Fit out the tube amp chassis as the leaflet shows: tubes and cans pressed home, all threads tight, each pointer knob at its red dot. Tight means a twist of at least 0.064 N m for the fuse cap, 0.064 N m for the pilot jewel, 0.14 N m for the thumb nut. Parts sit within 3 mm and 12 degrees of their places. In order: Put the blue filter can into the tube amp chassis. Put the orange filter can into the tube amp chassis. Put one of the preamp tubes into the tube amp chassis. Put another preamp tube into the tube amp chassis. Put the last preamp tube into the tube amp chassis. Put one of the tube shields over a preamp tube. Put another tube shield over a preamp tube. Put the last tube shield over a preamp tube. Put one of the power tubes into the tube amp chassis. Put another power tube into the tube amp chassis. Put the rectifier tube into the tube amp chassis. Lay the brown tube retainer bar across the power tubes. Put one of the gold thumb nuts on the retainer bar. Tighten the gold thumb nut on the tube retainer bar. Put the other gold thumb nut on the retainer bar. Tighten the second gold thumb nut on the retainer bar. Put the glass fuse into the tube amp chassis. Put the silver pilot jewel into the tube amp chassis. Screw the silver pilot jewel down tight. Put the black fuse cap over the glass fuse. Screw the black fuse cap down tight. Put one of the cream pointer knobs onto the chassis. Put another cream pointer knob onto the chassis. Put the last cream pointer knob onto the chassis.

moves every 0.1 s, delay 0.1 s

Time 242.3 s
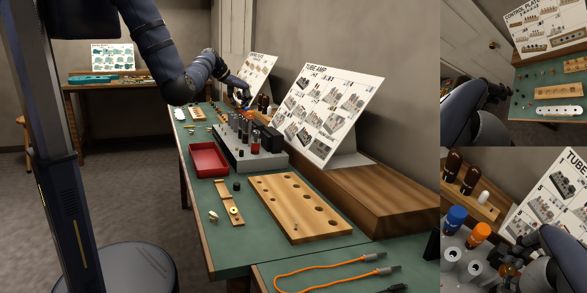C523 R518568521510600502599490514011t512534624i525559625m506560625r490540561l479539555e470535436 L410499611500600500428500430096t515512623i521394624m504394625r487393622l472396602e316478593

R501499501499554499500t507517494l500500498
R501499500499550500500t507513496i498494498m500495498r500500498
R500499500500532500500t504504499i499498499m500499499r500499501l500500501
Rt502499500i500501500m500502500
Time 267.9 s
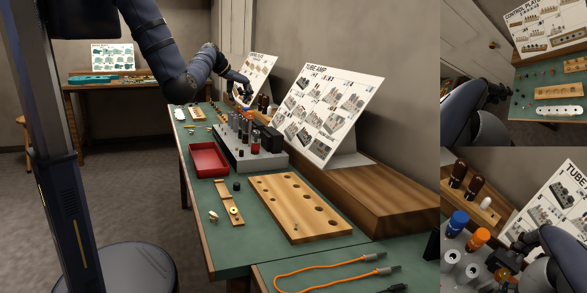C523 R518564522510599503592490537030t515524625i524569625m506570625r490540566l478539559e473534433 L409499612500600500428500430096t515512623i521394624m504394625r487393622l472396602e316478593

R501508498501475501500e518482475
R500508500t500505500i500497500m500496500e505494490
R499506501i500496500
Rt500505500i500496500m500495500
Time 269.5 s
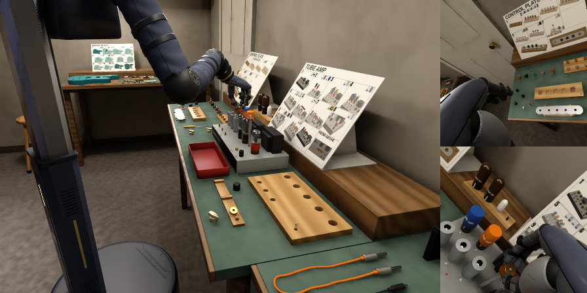C523 R518568521509599505588490547011t513534624i524560625m507560626r490540563l479539557e474532428 L410499611500600500428500430096t515512623i521394624m504394625r487393622l472396602e316478593

R501499500500521500500t507529488i497486495m499484492
R501500500500520500500t509532486m498482491r500500497l500500498
R500500500500520500500t511532485i497487494l500500498e491505523
R500500499499520500500r500501497l500500498
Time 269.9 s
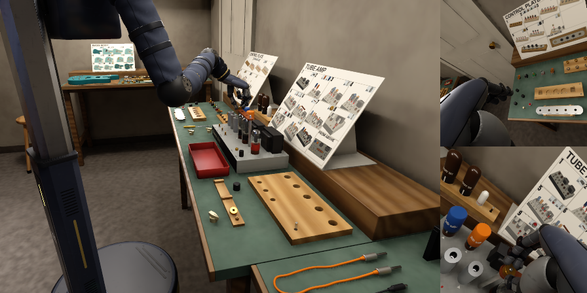C523 R518568522510599503598490520010t509534624i524558625m507560626r490540560l479539554e467537438 L410499611500600500428500430096t515512623i521394624m504394625r487393622l472396602e316478593

R501500498499521500500t513531486i498488495m501480490l500501498
R501500497499521500500i498490496m501479488
R500500498500521500500
R501500498500521500500t515531486m497477487r500501499l500501499
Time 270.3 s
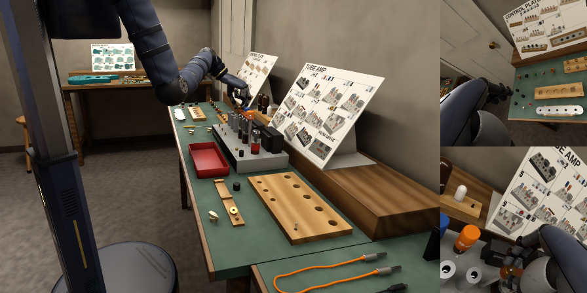C523 R518568522510599499599490491010t509535623i525556624m508563627r490541557l479540552e464538448 L409499611500600500428500430096t515512623i521394624m504394625r487393622l472396602e316478593

R500500497499521501500
R500500497499520501500t520531485i497493497m500474485l500501499
R500501497499513501500t520531485m495475485r499501499
Rt515530486m496480489
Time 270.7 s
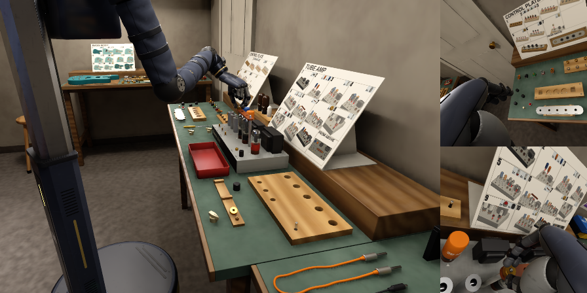C523 R518567522510599497592489463008t511535623i524554623m509561625r490542557l478541551e461538459 L409499611500600500428500430096t515512623i521394624m504394625r487393622l472396602e316478593

Rt503524489i498490496m500485493r500501499
hold
Rt500524489m496485492r500501500
Rt499515493i499495497m500493495r500499502l500499501
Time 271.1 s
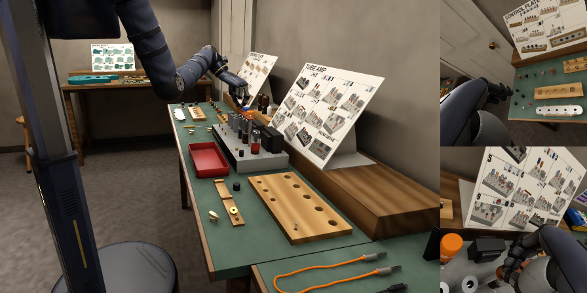C523 R518567521510599496590489458001t519540622i523556624m506557625r490543556l478541551e460538460 L409499611500600500428500430096t515512623i521394624m504394625r487393622l472396602e316478593

Rt497497500i500505500m501505499r500499504l501498506
Rt496484502i501513501m501512501r500498508l501498505
Rt496482503i501513502m500513502r500499505
Rt496479503i501511502m500510502l500500502
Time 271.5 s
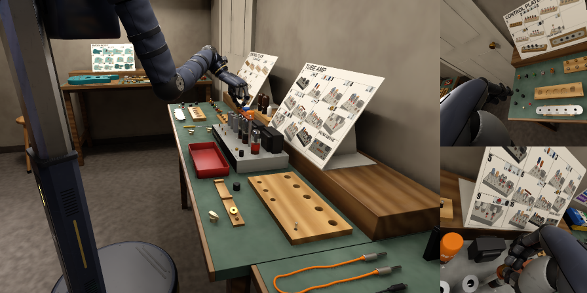C523 R518567521510599496590489458006t518540622i523560624m506561624r490541560l479539555e460538460 L409499611500600500428500430096t515512623i521394624m504394625r487393622l472396602e316478593

Rt497478503i500504500m500504500r500500502l500500502
Rt497477503
Rt497476503i500499500r500500502l500500502
Rt497477503r500500502
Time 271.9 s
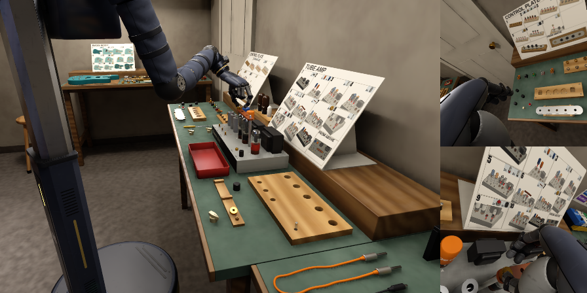C523 R519567521510599496590489458023t516532622i524570625m506570625r490541564l478539558e461537460 L410499611500600500428500430096t515512623i521394624m504394625r487393622l472396602e316478593

Rt501501500l500500502
Rt502510500
Rt502511500
Rt501507500
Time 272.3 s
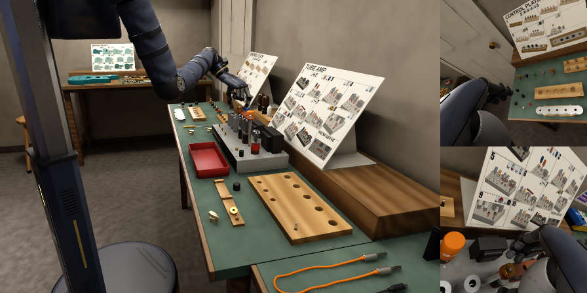C523 R518568522509599495591490459038t514517625i524570626m506570625r490541566l478539560e460538460 L410499611500600500428500430096t515512623i521394624m504394625r487393622l472396602e316478593

hold
R500500500500497500500
R500501500500478499500e508502472
R500502500501458499500
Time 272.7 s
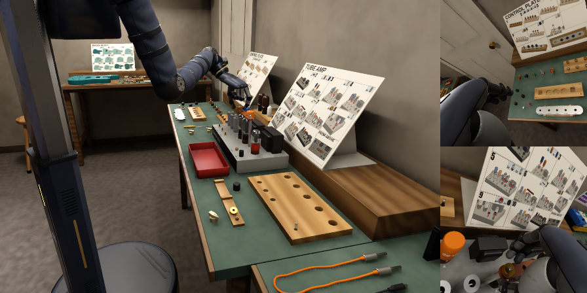C523 R518568521509599495591490460031t515523625i524570626m506570625r490541566l478539560e460538460 L410499611500600500428500430096t515512623i521394624m504394625r487393622l472396602e316478593

R500502498501448500500
R500500497500446500500e529486435
R500499498500446500500
R500499499501449501500
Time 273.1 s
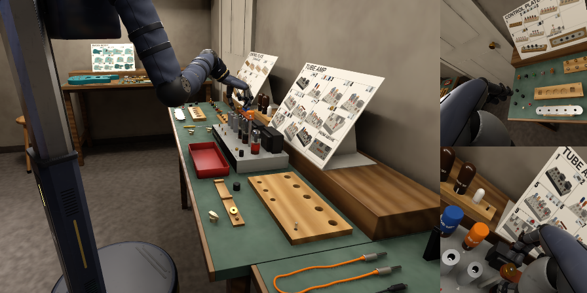C523 R518569521511599502596489527031t515524625i524570626m506570625r490541566l478539560e469536436 L410499611500600500428500430096t515512623i521394624m504394625r487393622l472396602e316478593

R500499500501468501500
R500499500501488500500t500505500i500495500m500496500
R499499501i500494500m500495500
Rt500506500i500494500
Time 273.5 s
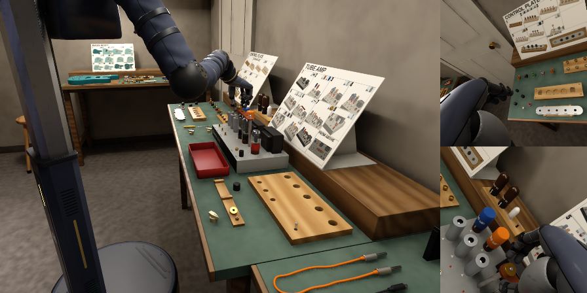C523 R518569521508599507572489568030t515524625i524569626m506570625r490541566l478539560e480527422 L410499611500600500428500430096t515512623i521394624m504394625r487393622l472396602e316478593

Rt500506500i500494500m500495500
Ri500494500m500495500
Rt500500499i500494499m500495500
Ri500494499m500495500
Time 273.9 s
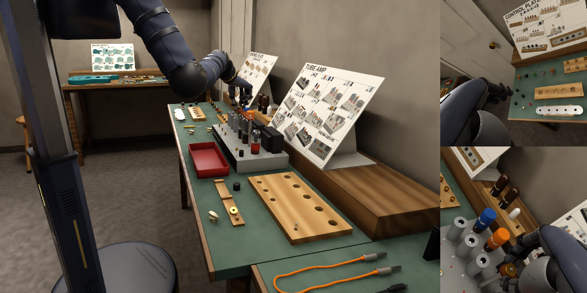C523 R518568521508599507572489568017t515530625i524561626m506563625r490541566l478539560e480527422 L409499611500600500428500430096t515512623i521394624m504394625r487393622l472396602e316478593

Rt500506498i499497499m500499499
Rt501518496i498494498m500495498r500500498l501500498
Rt502529490i497488495m499490494r500500497l501500497
R500500499500501500500t503530488i497485494m499488494
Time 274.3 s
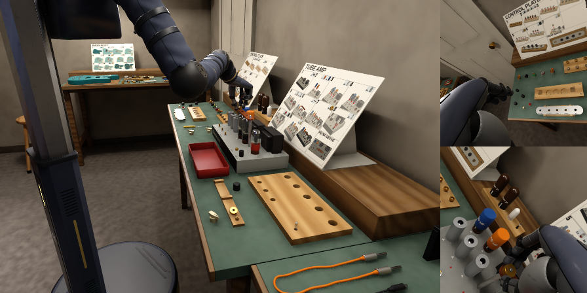C523 R518569522508599507572489568013t516531624i524559626m506561625r490541566l478539560e480527422 L410499611500600500428500430096t515512623i521394624m504394625r487393622l472396602e316478593

R501501500500508500500t502526489r500500497l501500497
R501501500500516500500t501522492i498487495m500490495r500500497
R501500500500520500500t502525490i497486494m500488494l501500498e486512516
R501500500500520500500t504528488i497485493m499486493r500500497l500500498
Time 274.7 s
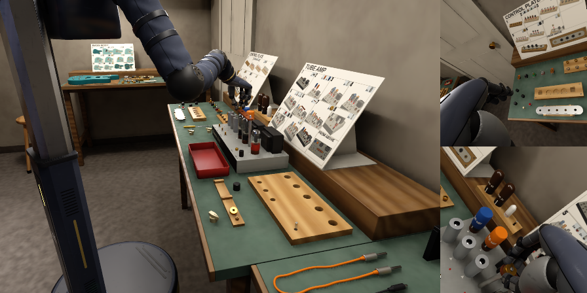C523 R518569521508599506580490560011t515534624i524558625m506561625r490540562l479539556e477530425 L409499611500600500428500430096t515512623i521394624m504394625r487393622l472396602e316478593

R501501500500520499500t504522492i497488496m499488495l500500498
R501500499500520499500t507525490i498488495m499487494r500500497l500500498
R501500499500520500500t509528488i497487495m500485493l500501498
R502501499500519500500t510531486i497485493m499483492r499501498
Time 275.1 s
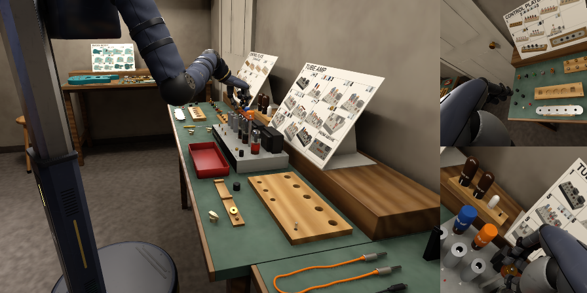C523 R517569522510599504593489534010t511534624i524557625m506562625r491540559l479539553e470535433 L409499611500600500428500430096t515512623i521394624m504394625r487393622l472396602e316478593

R501500498499512500500l500501499
R501500497499505500500i497487494m499483491l500501499
Rm500482491r500501499
hold
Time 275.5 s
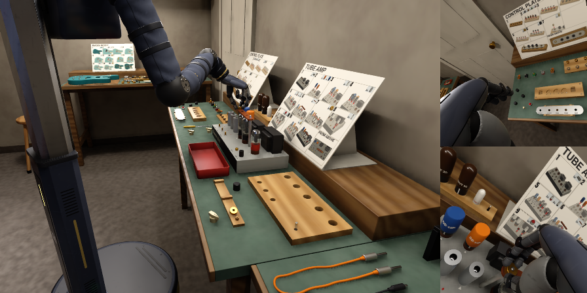C523 R517569522510599502598490517008t512535623i525555624m506562625r490541557l479541552e467537439 L409499612500600500428500430096t515512623i521394624m504394625r487393622l472396602e316478593

Rt508524490i497491496m498486493
Rt502509498i498497499m499495498
Rt500499500i500501500m499501500r500499500
Rt500498500i500502500m500502500
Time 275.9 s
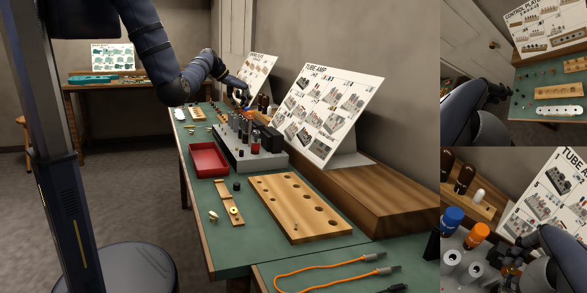C523 R517569522510599502598490516010t512534624i525556624m507562625r490542556l478541551e467537439 L409499611500600500428500430096t515512623i521394624m504394625r487393622l472396602e316478593

Rt500497500i500503500m500503500
Rt500496500i500503500m500504500
Rt501491500i501510500m500507500r500499502l500499504
R500500500t503492500i500512500m499504500r500499506l500499503
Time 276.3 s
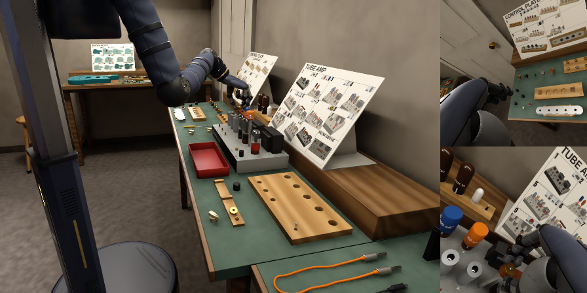C523 R518569521510599502598489516017t512530624i526560625m507566625r490541557l478541551e467537439 L410499611500600500428500430096t515512623i521394624m504394625r487393622l472396602e316478593

Rt503495500i498510500r500500505l500499506 L500500500
Ri498503500r500500503
Rr500500502l501499504
Rr500500502
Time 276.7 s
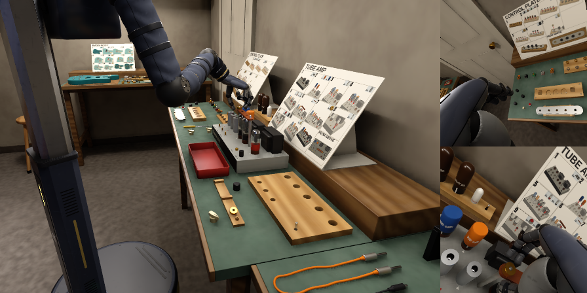C523 R518569521510599502598490516032t515523624i525571625m506570625r490540562l478540557e467537439 L410499611500600500428500430096t515512623i521394624m504394625r487393622l472396602e316478593

Rr500500502
Rr500500502l500500501
Rr500500502
Rt500499501i499501501
Rt501504500i499499500m500497499
R500499500t500501500m500499500
R500494500
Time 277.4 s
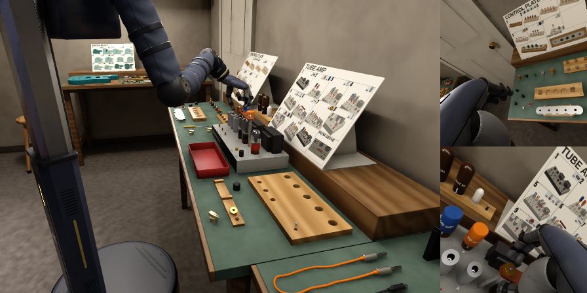C523 R518569521510599502598489516032t515523624i524571625m506570625r490540566l479539560e467537439 L410499611500600500428500430096t515512623i521394624m504394625r487393622l472396602e316478593

R500488500
R500486500
R500488500
R500493500
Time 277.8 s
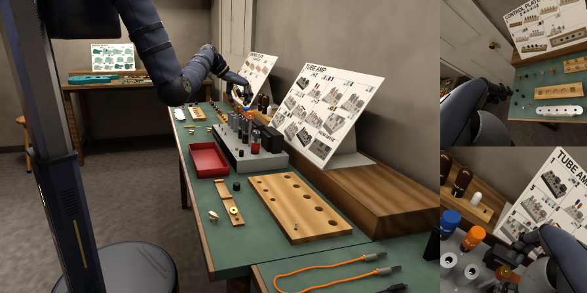C523 R518565521510599502598489516030t515524624i523569625m506569625r490540566l479539560e468537440 L410499611500600500428500430096t515512623i521394624m504394625r487393622l472396602e316478593

R500498500
hold
hold
R503499490500488501500
R506497480499476502500m500501500e520486455
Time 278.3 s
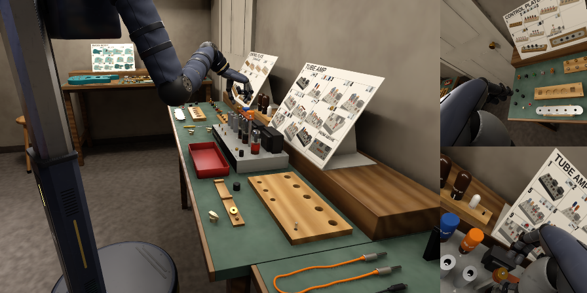C523 R518563521510599502598489516030t515524624i523569625m506569625r490540566l479539560e468536440 L410499611500600500428500430096t515512623i521394624m504394625r487393622l472396602e316478593

R509495472499469503500e528475443
R510495470499465504500
R510494470498463504500
R509494471498464504500i500501500
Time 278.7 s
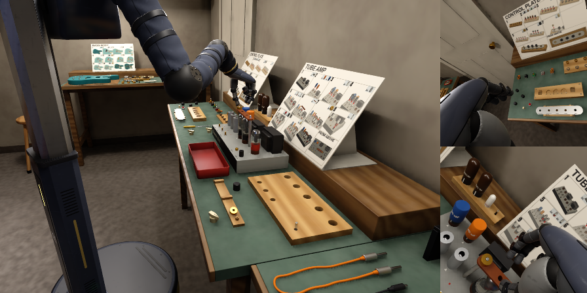C523 R521562511505600503583494555030t515524624i523569625m506570625r490540566l479539560e478527419 L410499611500600500428500430096t515512623i521394624m504394625r487393622l472396602e316478593

R508495474498467503500
R507495478498472502500
R504497487499483501500
R502498495
